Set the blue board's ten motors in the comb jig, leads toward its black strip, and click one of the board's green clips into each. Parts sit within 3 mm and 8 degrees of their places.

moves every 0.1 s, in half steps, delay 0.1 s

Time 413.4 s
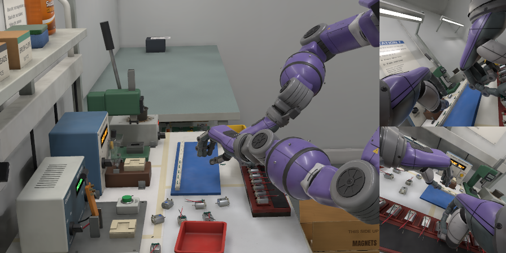C516 R536633604495599488401496514000t518540606i520552608m507544567r490541560e593564672 L510621595454573550544568441010t515466624i521441626m504441625r488440622e575603489

R500500500500498500500
R500498500500496500500
R500498500500496500500
hold
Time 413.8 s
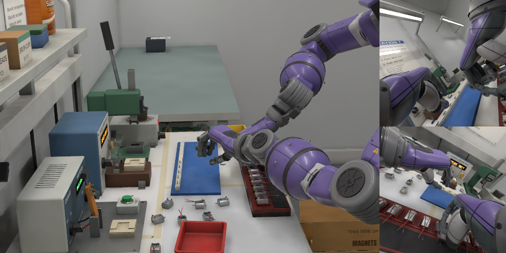C516 R536633604495599488401496513000t518540606i520552608m507544567r490541560e593564673 L510621595454573550544568441010t515466624i521441626m504441625r488440622e575603489

R502502500
R502504500
R500504500
hold
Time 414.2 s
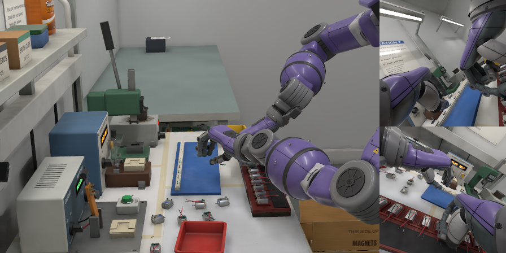C516 R536633604495599488401496512000t518540606i520552608m507544567r490541560e594563673 L510621595454573550544568441010t515466624i521441626m504441625r488440622e575603489

hold
hold
hold
hold
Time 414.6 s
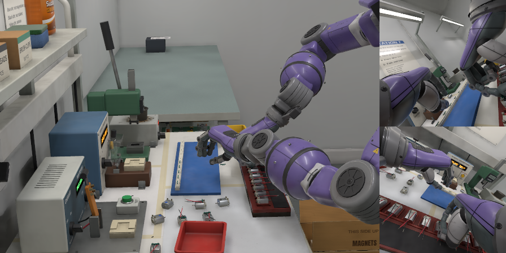C516 R536633604495599488401496512000t518540606i520552608m507544567r490541560e594563673 L510621595454573550544568441010t515466624i521441626m504441625r488440622e575603489

R502502500500506500500
R502502500500510500500
R502502500500508500500
hold
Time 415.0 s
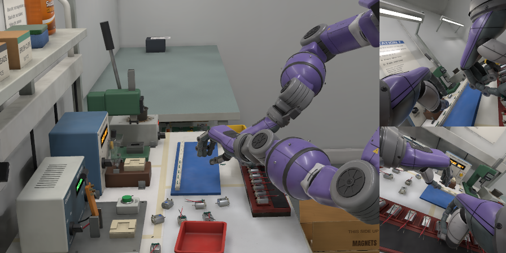C516 R536633604494599488402496517000t518540606i520552608m507544567r490541560e593564672 L510621595454573550544568441010t515466624i521441626m504441625r488440622e575603489

hold
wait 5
R500500500500498500500
R500498500500494500500
hold
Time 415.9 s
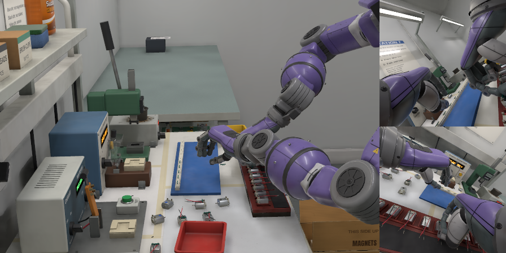C516 R536633604494599488401496517000t518540606i520552608m507544567r490541560e593564672 L510621595454573550544568441010t515466624i521441626m504441625r488440622e575603489

R498498498
hold
hold
hold
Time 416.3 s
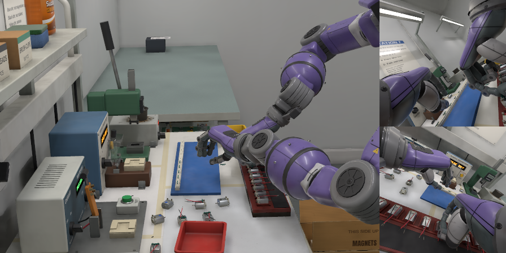C516 R536633604495599488401496515000t518540607i520552608m507544567r490541560e593564672 L510621595454573550544568441010t515466624i521441626m504441625r488440622e575603489

hold
hold
R500502502
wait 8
R500502500
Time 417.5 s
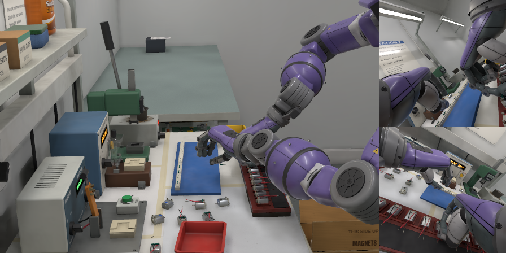C516 R536633604494599488401496515000t518540607i520552608m507544567r490541560e593564672 L510621595454573550544568441010t515466624i521441626m504441625r488440622e575603489

hold
hold
R500502500
hold
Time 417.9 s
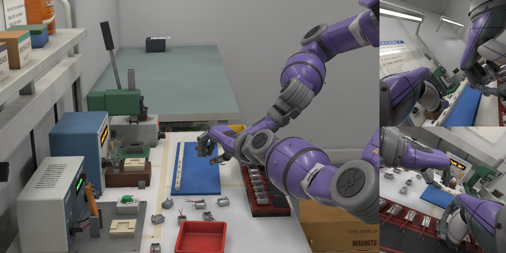C516 R536633604494599488401496515000t518540606i520552608m507544567r490541560e593564672 L510621595454573550544568441010t515466624i521441626m504441625r488440622e575603489

hold
hold
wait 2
R500500500
R500498500
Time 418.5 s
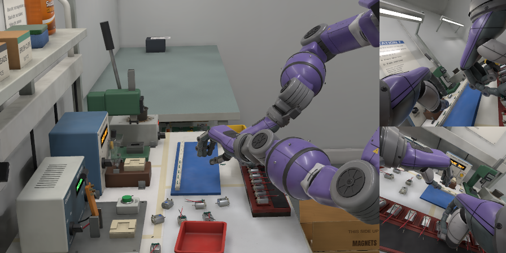C516 R536633604494599488401496515000t518540606i520552608m507544567r490541560e593564672 L510621595454573550544568441010t515466624i521441626m504441625r488440622e575603489

hold
R500498498
R500500498
R500502498
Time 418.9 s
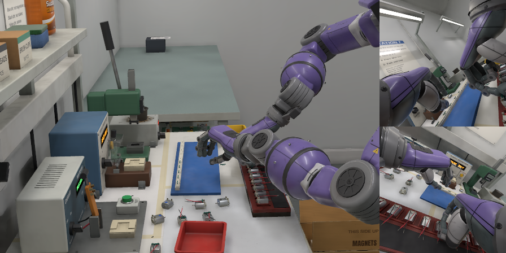C516 R536633604494599488401496515000t518540607i520552608m507544567r490541560e593564672 L510621595454573550544568441010t515466624i521441626m504441625r488440622e575603489

R500504500
hold
hold
hold
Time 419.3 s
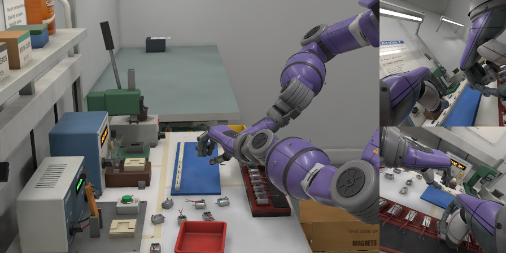C516 R536633604494599488401496515000t518540606i520552608m507544567r490541560e593564672 L510621595454573550544568441010t515466624i521441626m504441625r488440622e575603489

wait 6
R500502502
hold
hold
hold
